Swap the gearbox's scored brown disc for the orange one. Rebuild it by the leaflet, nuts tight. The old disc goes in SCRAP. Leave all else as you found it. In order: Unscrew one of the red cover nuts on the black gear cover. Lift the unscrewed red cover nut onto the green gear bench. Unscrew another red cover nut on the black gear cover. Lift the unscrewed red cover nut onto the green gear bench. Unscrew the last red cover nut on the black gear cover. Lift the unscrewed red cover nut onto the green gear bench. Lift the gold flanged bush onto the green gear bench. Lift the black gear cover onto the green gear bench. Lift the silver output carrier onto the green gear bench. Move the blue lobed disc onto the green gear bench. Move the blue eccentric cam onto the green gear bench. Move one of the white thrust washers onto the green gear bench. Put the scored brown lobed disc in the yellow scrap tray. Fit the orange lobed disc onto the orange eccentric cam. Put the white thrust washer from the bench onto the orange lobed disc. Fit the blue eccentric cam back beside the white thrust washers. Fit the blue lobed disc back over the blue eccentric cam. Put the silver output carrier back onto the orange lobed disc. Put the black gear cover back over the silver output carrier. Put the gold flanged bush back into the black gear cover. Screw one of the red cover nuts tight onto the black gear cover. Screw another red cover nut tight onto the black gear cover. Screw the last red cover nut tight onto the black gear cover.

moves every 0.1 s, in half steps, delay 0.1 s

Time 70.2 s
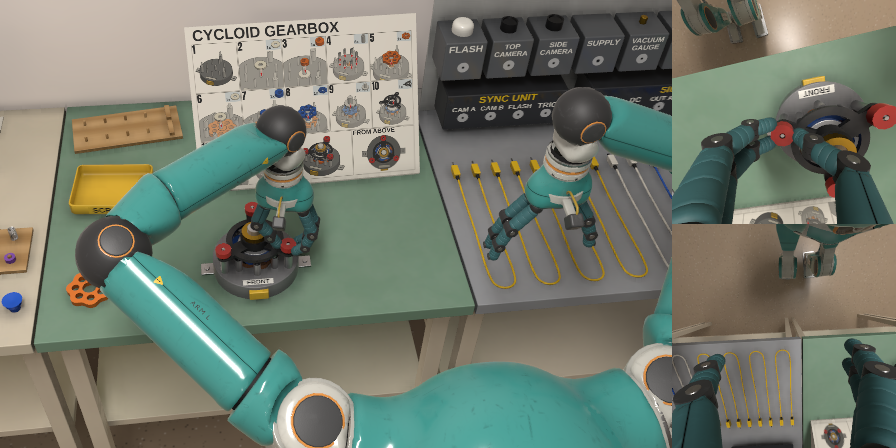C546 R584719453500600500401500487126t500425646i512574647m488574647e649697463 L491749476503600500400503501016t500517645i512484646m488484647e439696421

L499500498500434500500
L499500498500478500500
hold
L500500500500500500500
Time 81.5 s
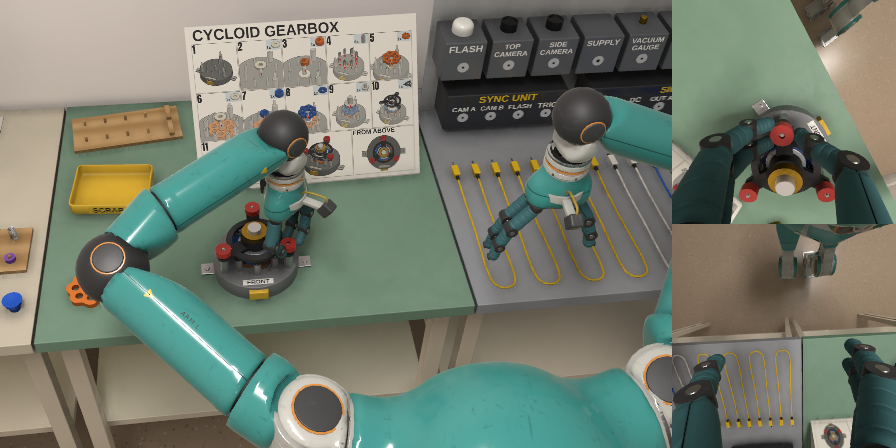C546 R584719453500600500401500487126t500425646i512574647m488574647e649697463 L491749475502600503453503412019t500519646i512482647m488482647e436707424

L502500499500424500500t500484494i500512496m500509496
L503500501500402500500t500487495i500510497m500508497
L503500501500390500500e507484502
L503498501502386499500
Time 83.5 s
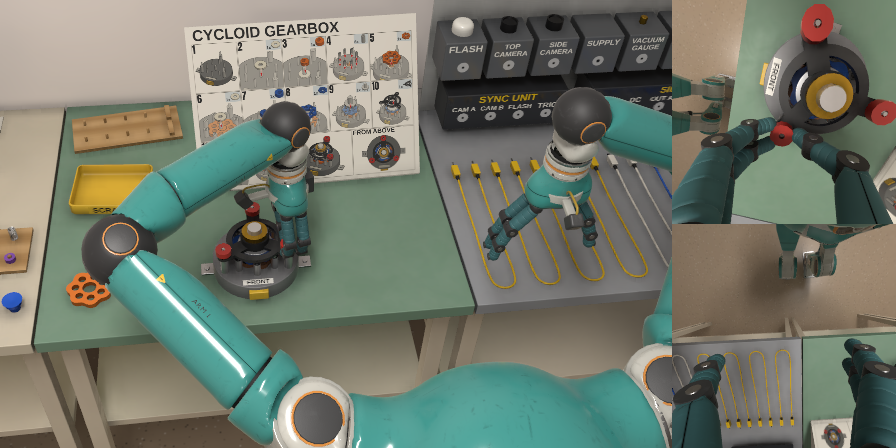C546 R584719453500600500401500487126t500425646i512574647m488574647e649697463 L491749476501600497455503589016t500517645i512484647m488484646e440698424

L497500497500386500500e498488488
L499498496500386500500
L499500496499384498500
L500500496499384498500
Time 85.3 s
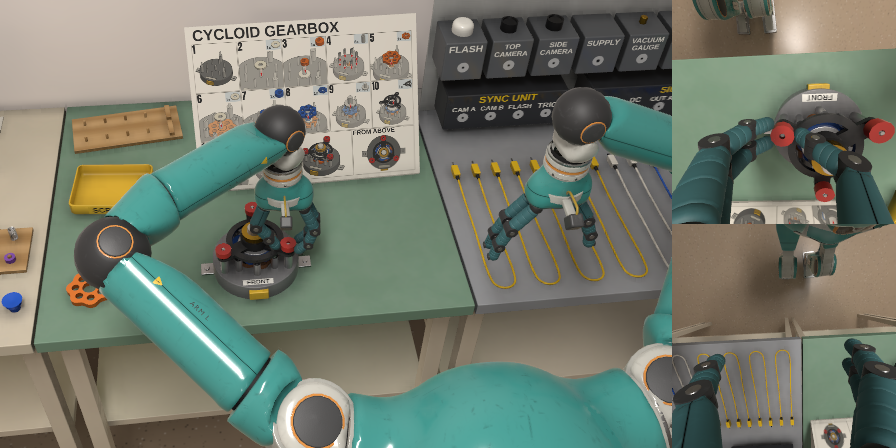C546 R584719453500600500401500487126t500425646i512574647m488574647e649697463 L491749476504600499400504506022t500520646i512481647m488481646e439696420

L501498502501614502500t500502500i500498500m500499500
L501498502500616500500
L501502502500616500500
L501502502500614500500e506504510
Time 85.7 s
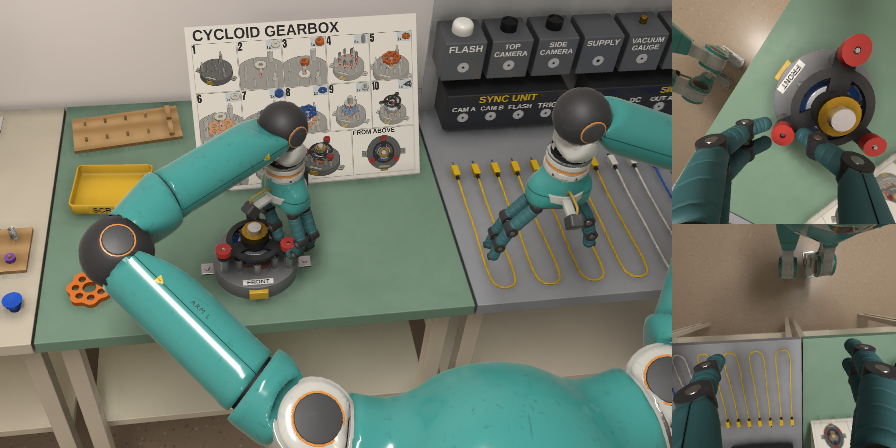C546 R584719453500600500401500487126t500425646i512574647m488574647e649697463 L491748476502600497441504580026t500522646i512479647m488479646e439698422

L503500501500614500500
L504498500500616500500
L502500499501616502500
L502500499501616502500e502504506
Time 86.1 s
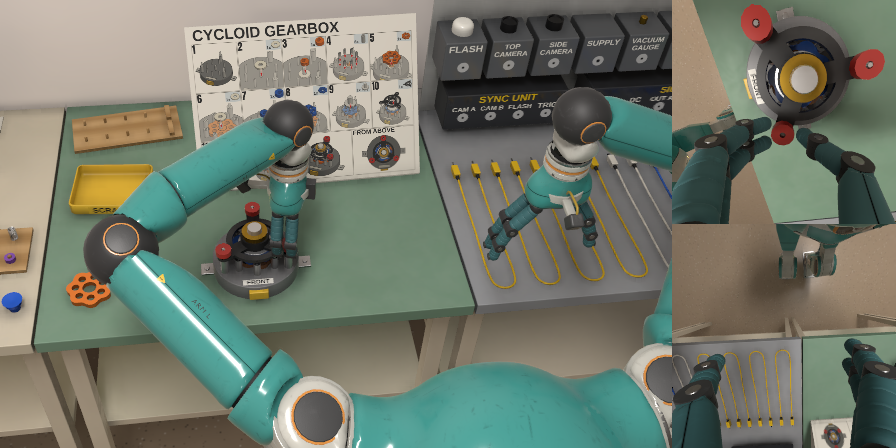C546 R584719453500600500401500487126t500425646i512574647m488574647e649697463 L491748476499600496524504597026t500522646i512478647m488479646e440699425

L502500499500616500500
L502500499500614500500
L501500497500614500500e498506501
L501500497500616500500
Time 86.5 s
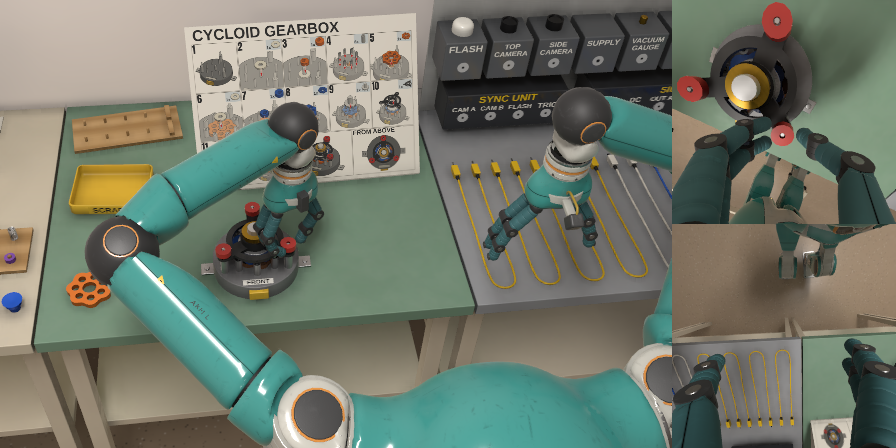C546 R584719453500600500401500487126t500425646i512574647m488574647e649697463 L492748476497600498590503544026t500522646i512478647m488479646e440701426

L499500498500616500500
L499500498501614502500
L499500498501614502500e494506496
L499500498498616501500
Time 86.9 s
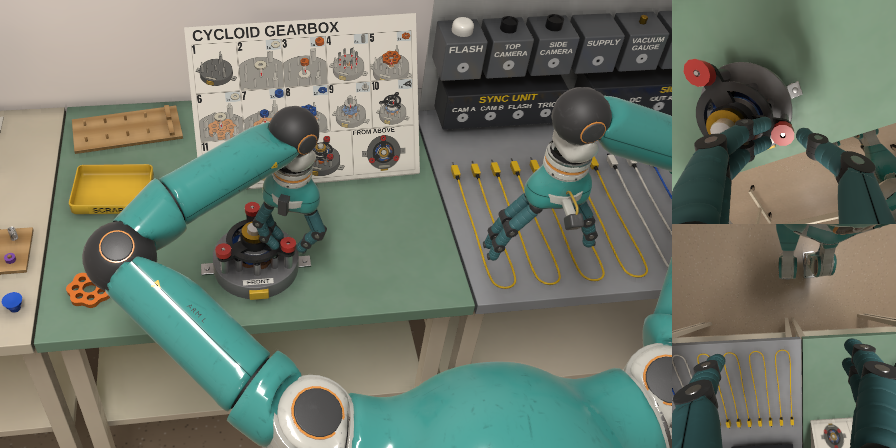C546 R584719453500600500401500487126t500425646i512574647m488574647e649697463 L492748476497600502591504459026t500522646i512478647m488479646e439703426

L497500499498616501500
L497502499500616500500e493508494
L497502499500614500500
L497500499500614500500
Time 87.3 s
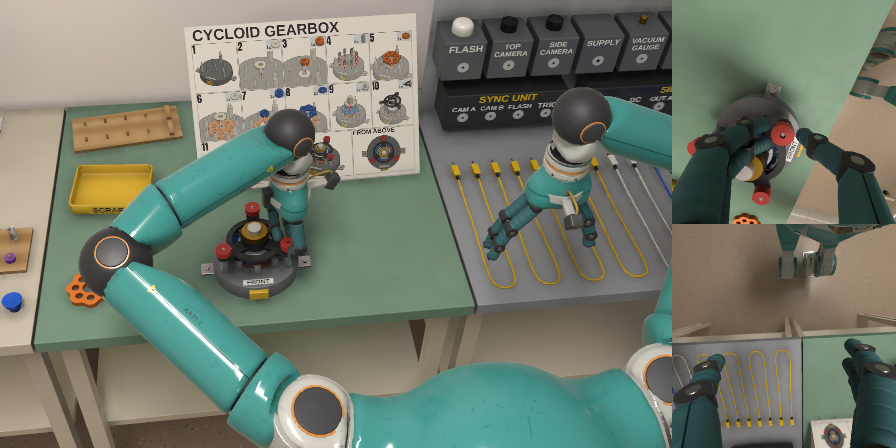C546 R584719453500600500401500487126t500425646i512574647m488574647e649697463 L491749475499600503526503404026t500522646i512478647m488479646e437705425

L498502501500616500500
L498504501500608500500e497506499
L498502501501566502500
L500500500501524502500
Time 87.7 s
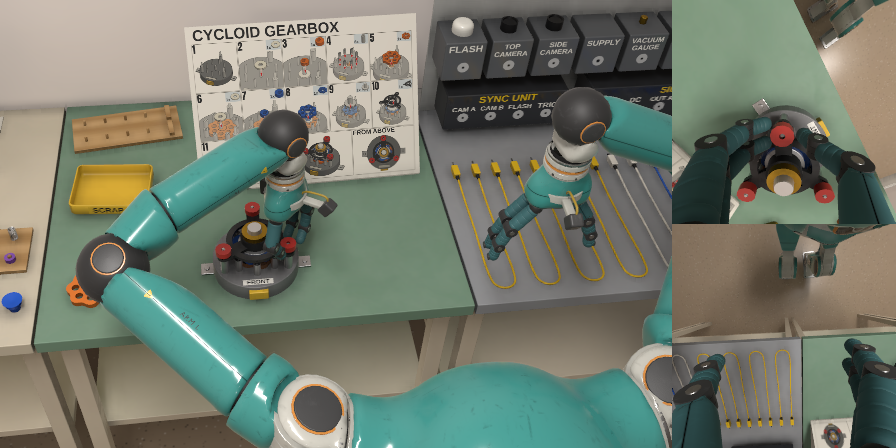C546 R584719453500600500401500487126t500425646i512574647m488574647e649697463 L491749475502600503449504414026t500522646i512478647m488479646e436708424

hold
hold
L500500500500496500500t500494499i500505499m500503500
L500500500499494498500m500504500
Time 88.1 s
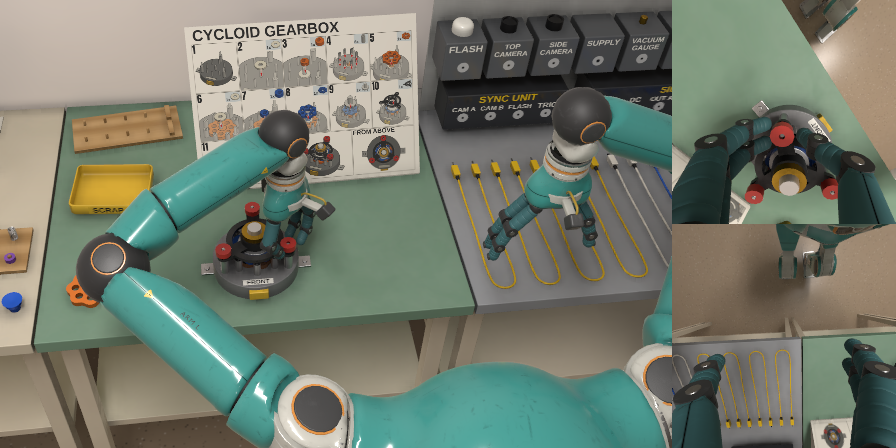C546 R584719453500600500401500487126t500425646i512574647m488574647e649697463 L491749475502600503445503416026t500522646i512478647m488479646e436708424

L500500500500492500500t500494500i500505500
L500500500500492500500t500499500i500504500m500504500
L500498500500490500500t500499499i500501500m500501500
L500500500500482500500t500493497i500504498m500505498
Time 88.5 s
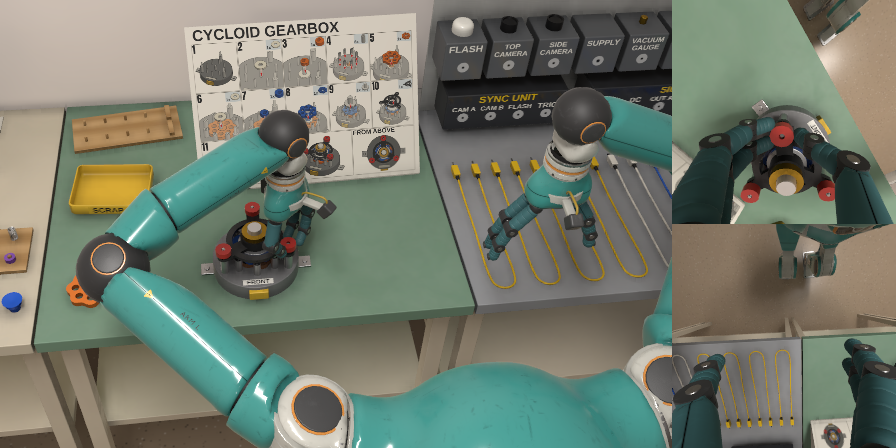C546 R584719453500600500401500487126t500425646i512574647m488574647e649697463 L491749475502600503450503413019t500519646i512482647m488482647e436708424

L500500500500454500500t500486495i500509497m500509497
L503500501500422500500t500483493i500512496m500511496
L503500501500402500500e504488500
L501500502502390499500t500484493i500512496m500511496
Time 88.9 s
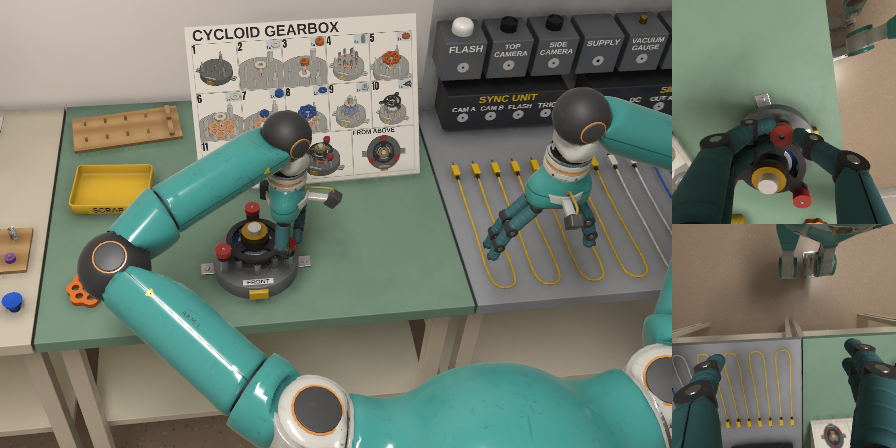C546 R584719453500600500401500487126t500425646i512574647m488574647e649697463 L491749475500600503491503400016t500517645i512484646m488483646e437707424

L501498502502386499500i500511496
L501498502500386500500e505488502
L501500502500384500500
L501500502500384500500
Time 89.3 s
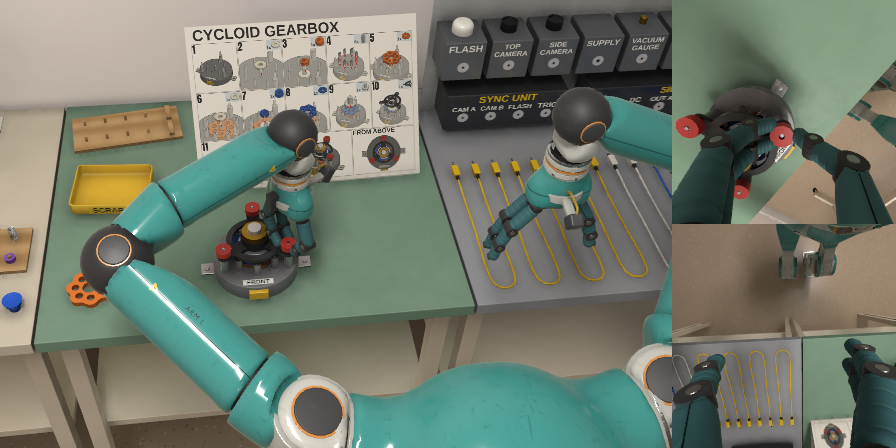C546 R584719453500600500401500487126t500425646i512574647m488574647e649697463 L492749475497600502570503428016t500517645i512484646m488483646e438705425

L499498503500386500500e505490502
L499498503502386499500
L499500503502384499500
L498500501500384500500e503488497
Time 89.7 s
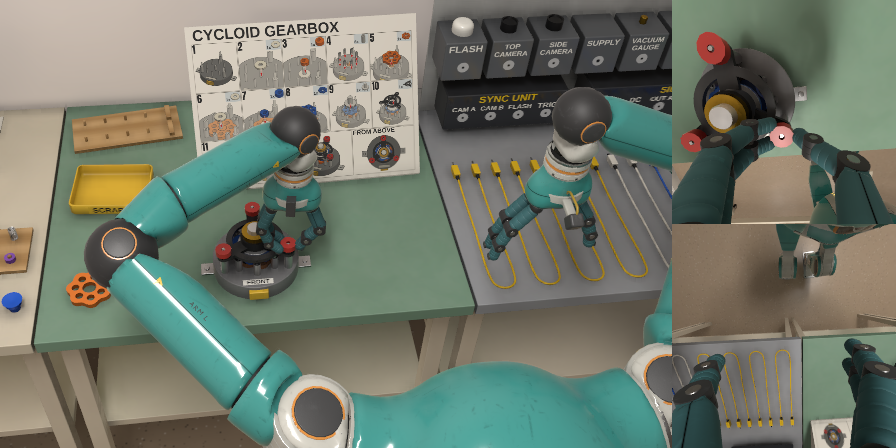C546 R584719453500600500401500487126t500425646i512574647m488574647e649697463 L492749476496600500600504508016t500517645i512484646m488483646e439703426

L498500501500386500500
L498498501500386500500
L498500501499386498500
L498500501500386500500e499488492
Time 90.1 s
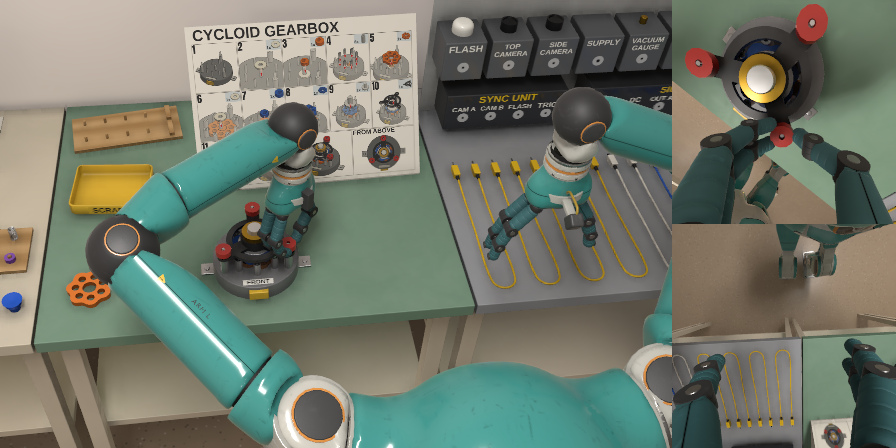C546 R584719453500600500401500487126t500425646i512574647m488574647e649697463 L492749476498600497558504581016t500517645i512484646m488484646e440701426

L497498499500386500500
L497500499500384500500
L497500499502384499500
L497500499502386499500e497488486
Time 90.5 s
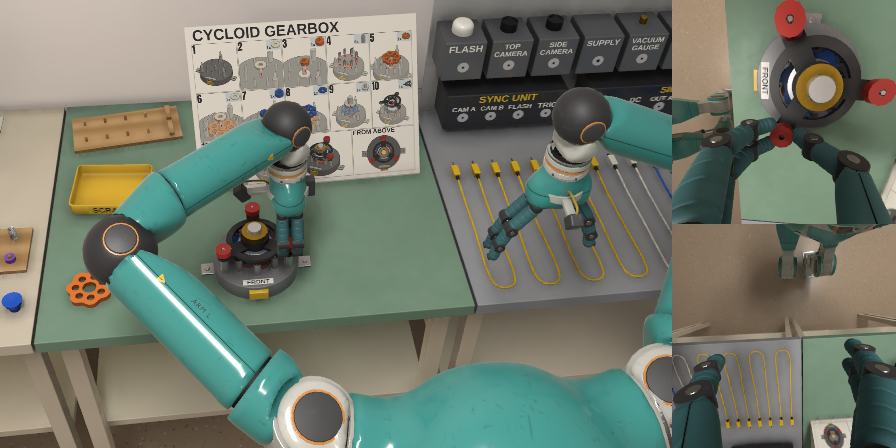C546 R584719453500600500401500487126t500425646i512574647m488574647e649697463 L491749476501600496475504597016t500517645i512484646m488483646e440699424

L497500499500386500500
L499498498500386500500
L499500498499386498500
L499500498499386498500e498488488
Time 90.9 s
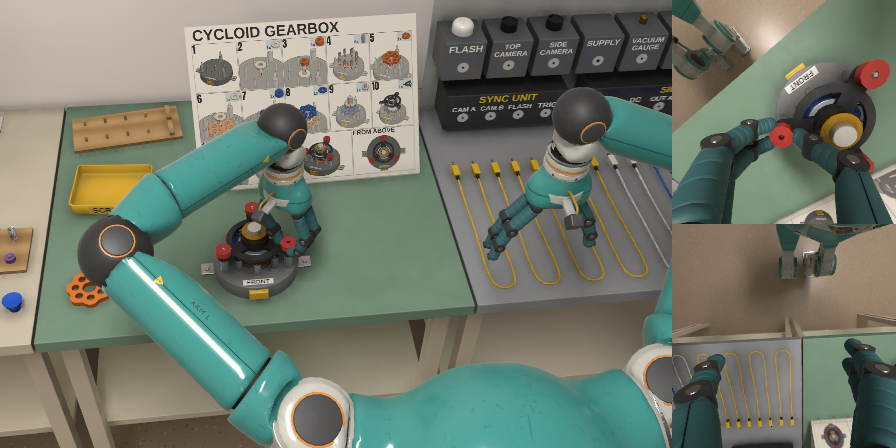C546 R584719453500600500401500487126t500425646i512574647m488574647e649697463 L491749476503600499410503543016t500517645i512484646m488483646e439697422

L501500497500386500500
L501500497500392500500
L500498500500432500500
L500496500
